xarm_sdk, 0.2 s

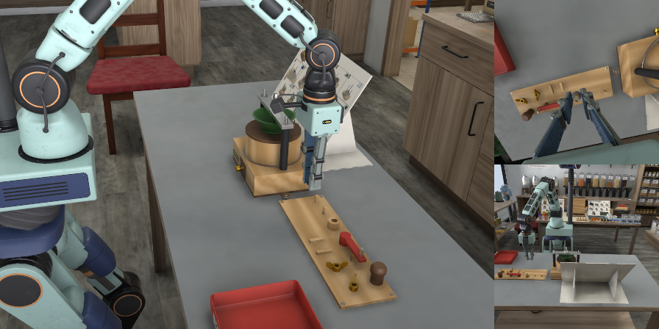R 547 -146 940, 1 0 -100, 0 100 0, 21. Base. Camera 141 -1052 1521, 24 84 -49, 96 -27 2
arm.set_servo_cartesian([546.8, -146.2, 940.3, -179.9, 0.4, -179.8])
arm.set_gripper_position(130)
base.move(0.0, 0.0, 0.0)

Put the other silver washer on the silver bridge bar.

arm.set_servo_cartesian([545.9, -105.0, 971.3, -180.2, 0.0, -179.8])
arm.set_gripper_position(95)
